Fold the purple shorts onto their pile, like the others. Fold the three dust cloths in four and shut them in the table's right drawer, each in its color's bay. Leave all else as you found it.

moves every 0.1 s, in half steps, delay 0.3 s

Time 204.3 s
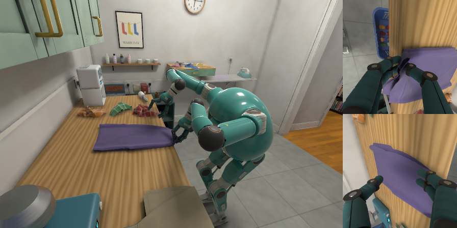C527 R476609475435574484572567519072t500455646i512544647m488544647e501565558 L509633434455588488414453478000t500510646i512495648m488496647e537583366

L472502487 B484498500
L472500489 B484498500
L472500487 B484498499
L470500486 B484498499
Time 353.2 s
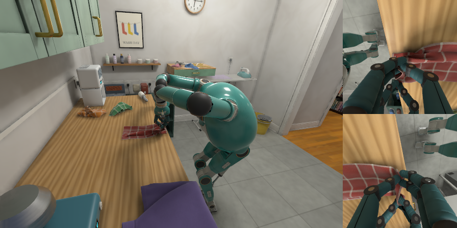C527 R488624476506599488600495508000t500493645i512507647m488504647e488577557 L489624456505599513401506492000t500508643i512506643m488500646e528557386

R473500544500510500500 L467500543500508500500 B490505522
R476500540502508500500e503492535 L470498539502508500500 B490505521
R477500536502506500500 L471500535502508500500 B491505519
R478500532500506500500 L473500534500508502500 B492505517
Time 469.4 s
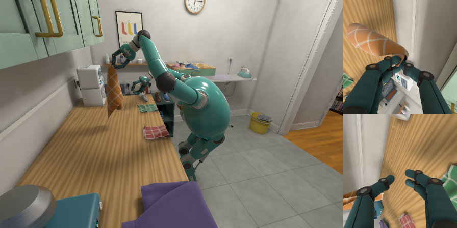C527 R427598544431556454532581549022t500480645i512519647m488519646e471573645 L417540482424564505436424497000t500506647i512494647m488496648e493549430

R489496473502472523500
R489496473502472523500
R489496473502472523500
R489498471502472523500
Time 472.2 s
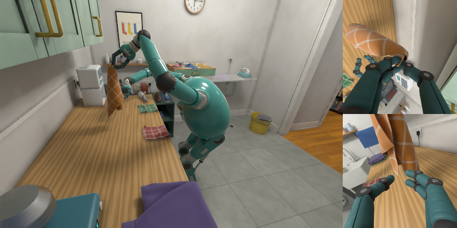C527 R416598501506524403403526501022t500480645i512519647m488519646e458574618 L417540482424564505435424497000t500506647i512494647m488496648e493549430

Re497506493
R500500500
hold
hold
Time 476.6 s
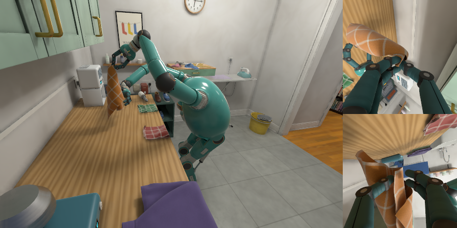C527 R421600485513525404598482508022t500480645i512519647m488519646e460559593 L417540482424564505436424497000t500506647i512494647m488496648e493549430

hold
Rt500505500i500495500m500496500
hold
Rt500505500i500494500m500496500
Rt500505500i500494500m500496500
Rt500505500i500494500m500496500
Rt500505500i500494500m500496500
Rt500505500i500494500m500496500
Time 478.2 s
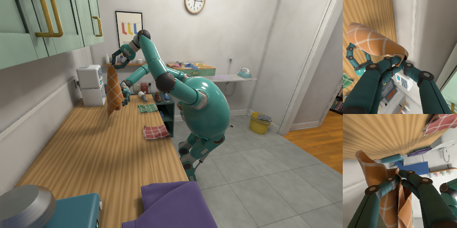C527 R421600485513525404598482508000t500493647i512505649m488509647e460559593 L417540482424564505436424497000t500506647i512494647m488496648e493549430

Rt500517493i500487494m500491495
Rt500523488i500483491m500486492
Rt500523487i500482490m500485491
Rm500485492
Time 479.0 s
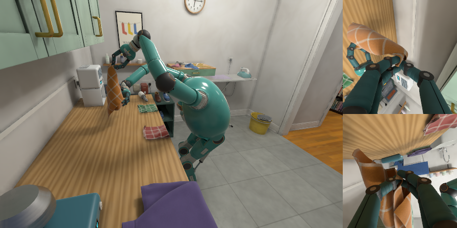C527 R421600485513525404598482508000t500495646i512502647m488505647e460559593 L417540482424564505436424497000t500506647i512494647m488496648e493549430

hold
R497496506503496505500 L509500504496506497500
R493492513506492511500 L517500505495510495500
R491490515508490514500 L521500506495512495500
R489490514508490514500 L523502506493514495500
R489488514507490516500 L525502509493514495500
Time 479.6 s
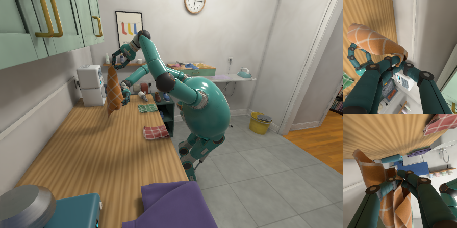C527 R421600485514526404598483509000t500495646i512502647m488505647e460559593 L418540482424565505435424499000t500506647i512494647m488496648e493549430

R491490517507490516500 L523502508493514495500
R491488517507490516500 L522502510493514493500
R491486517507490516500 L524504511493516493500
R491486517509488516500 L526504511493516493500
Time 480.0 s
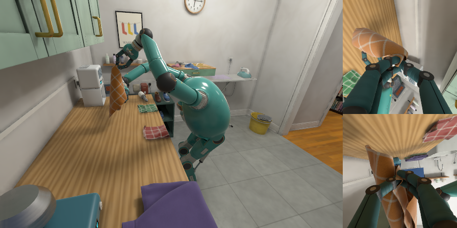C527 R418598489517533407598493516000t500495646i512502647m488505647e461557591 L423540484428568509432427509000t500506647i512494647m488496648e494549429

R491486517509488518500e500500498 L526504511491516492500
R491486517509488518500 L526502513491516492500
R488486518509488518500 L526504513491516492500
R493484517509488518500 L526504513491518492500
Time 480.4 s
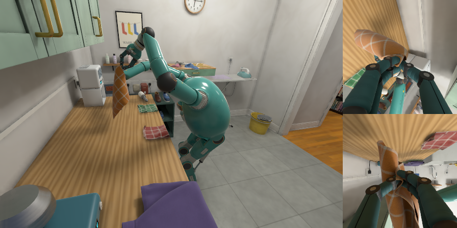C527 R416595492520541411597504524000t500495646i512502647m488505647e462555589 L429541486433573514430431521000t500506647i512494647m488496648e495549429

R495484517509488518500 L528504513491518492500
R494482519508486520500e501498494 L528504513491518492500
R492480519510486520500e501498494 L526506513492518490500e503494505
R492482519510488520500i500484492e503494493 L526506515492518490500
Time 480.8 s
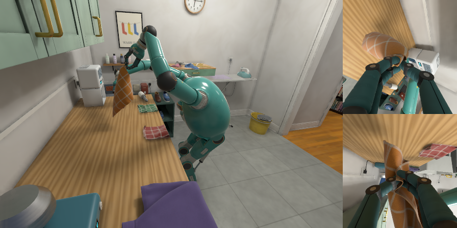C527 R414592497522551417592517535000t500495646i512501647m488505647e463554587 L435542489440578517431438536000t500506647i512494647m488496648e494547430

R497480516508486520500e507490487 L528506515491518492500
R497480518510486520500 L529508518491520492500
R497478518510486520500 L527506517491520492500
R497476516510486520500e503498493 L527506519489520492500
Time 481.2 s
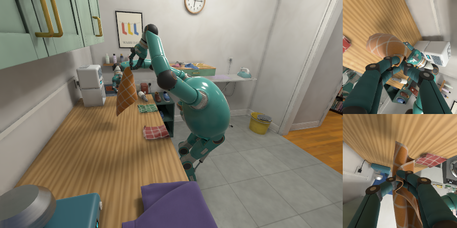C527 R413588501522559422586526544000t500495646i512501647m488505647e463553586 L441543492446582520432444548000t500506647i512494647m488496648e495546431

R497476518510486520500e505496493 L527508519490520490500
R496476520510486520500 L525508519492518490500
R499474516510486522500 L525508519491518492500
R499476516510486522500 L527508519489520492500e500488512
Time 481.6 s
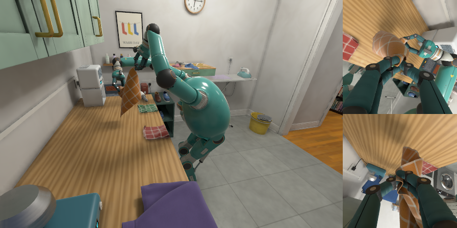C527 R412584505520568429575535555000t500495646i512501647m488505647e464552584 L447545496454586521438452562000t500506647i512494647m488496648e493545433

R499474516510486520500 L526508521490520490500e506482511
R501476516510486520500 L526508521492520490500
R501476515510486520500 L526508521491520492500
R501476515510486520500 L525508519491518492500
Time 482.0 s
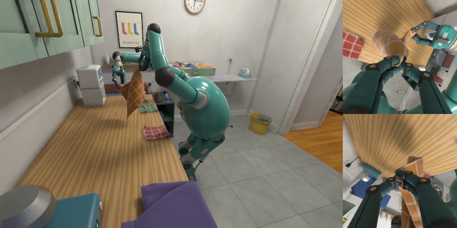C527 R412578509515576437563542566000t500495646i512500646m488505647e466549582 L453547500463591520445461574000t500506647i512494647m488496648e492544436

R502478513510486520500 L525506519491518492500
R502476513510488520500 L525506521489518492500
R504478511508488520500 L525506521489518492500
R506478511508486520500e512480514 L525506521492518490500
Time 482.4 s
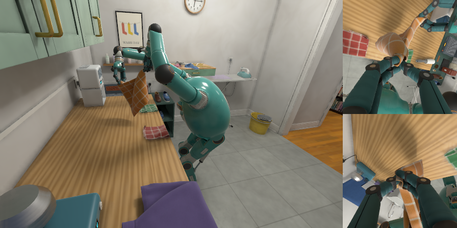C527 R412573512510583444548545575000t500495646i512500646m488505647e469546579 L459549505472594519454470583000t500506647i512494647m488496648e491541439

R506478511508486520500e510482514 L525506519491518492500
R506480509509488518500e514478513 L523508519491518492500
R508478510509488518500 L523508519491518492500
R510480510509488518500 L521508518493516493500e499488516
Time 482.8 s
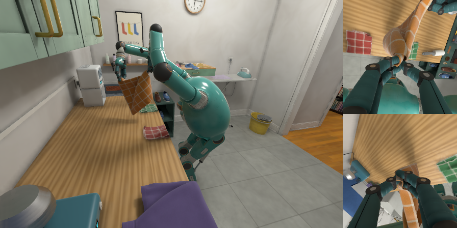C527 R412568515502587451533546583000t500495646i512500646m488505647e472541581 L465550509481597515464479591000t500506647i512494647m488496648e489540444

R510482510509488518500 L519508518493516493500e503486515
R510480510509488518500e512480521 L521506518493516493500e503486517
R512482510509490516500e510486524 L521506518493516493500e501488518
R513484509507490516500e510486524 L519506518493514495500e501490518
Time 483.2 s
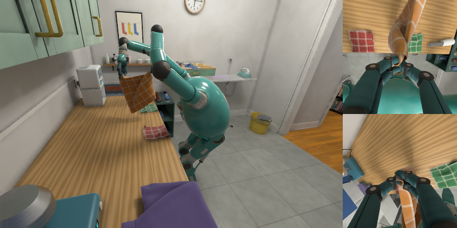C527 R414564518494590457519544588000t500495646i512500646m488505647e475536584 L470552514488599511476486596000t500506647i512494647m488496648e487538448

R513484507507490516500e510488522 L517506516493514495500e499490518
R513482509507490516500e508490522 L517504516493514495500e499490518
R513484507508490514500e506490520 L517506516493514493500e498490520
R511484508506490513500e507492518 L515506515493512493500e501490518
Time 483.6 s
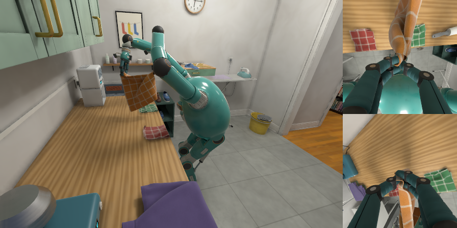C527 R416560520485591462506540592000t500495646i512499646m488505647e478532588 L475553517494600506487493599000t500506647i512494647m488496648e488536451

R511486506506492511500e507492516 L516504513495510495500e501490516
R507492503505496507500 L511502508496508497500e500496510
L504500503
hold
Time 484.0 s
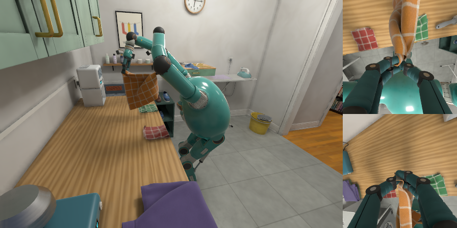C527 R419556521478591465494535594000t500495646i512499646m488505647e480530593 L479555521499600501497499600000t500506647i512493647m488496648e488533456

hold
hold
hold
hold
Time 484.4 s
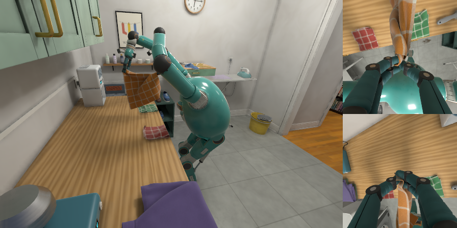C527 R419555522476591466492533594000t500495646i512499646m488505647e480529594 L480555522500600500501500600000t500506647i512493647m488496648e488533457

hold
hold
hold
hold
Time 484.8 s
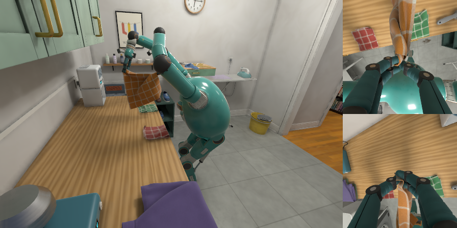C527 R420555522476591466492533594000t500495646i512499646m488505647e480529594 L480555522500600500501500600000t500506647i512493647m488496648e488533457

hold
hold
hold
hold
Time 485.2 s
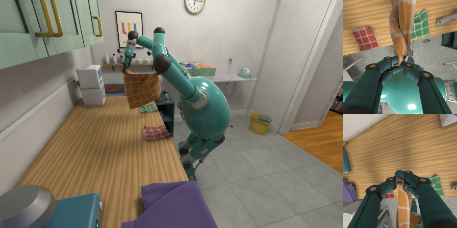C527 R420555522476591466492533594000t500495646i512499646m488505647e480529594 L480555522500600500500500600000t500506647i512493647m488496648e488533457

hold
hold
hold
B500501502
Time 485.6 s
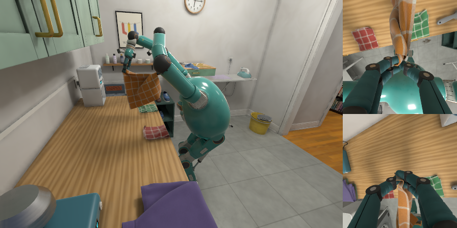C527 R420555522476591466492533594000t500495646i512499646m488505647e480529594 L480555522500600500500500600000t500506647i512493647m488496648e488533457

B501506510
B503513524
B504521537
B505527547
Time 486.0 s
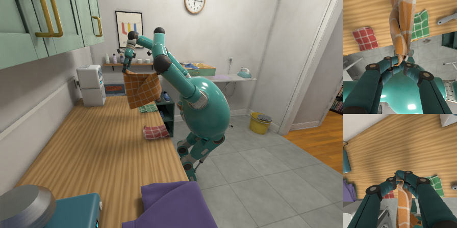C527 R420555522476591466491533594000t500495646i512499646m488505647e480529593 L480555522500600500500500600000t500506647i512493647m488496648e488533457

B505530552
B505530551
B505526545
B504520535
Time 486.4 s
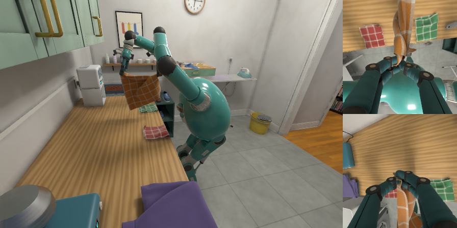C527 R421555499480591464482533593000t500495646i512499646m488505647e474529576 L481555505500600500490500599000t500506647i512493647m488496648e496533441

B502512521
hold
hold
hold
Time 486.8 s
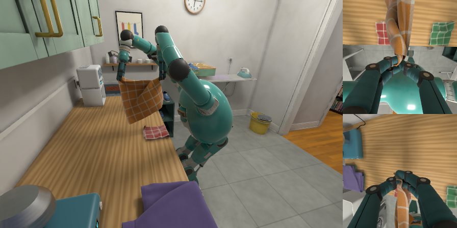C527 R427555468485591462469532590000t500495646i512499646m488505647e469529552 L486555482500600500476500597000t500505646i512493647m488496648e509533422

R500500500498498500500
hold
R500500498500500500500
hold
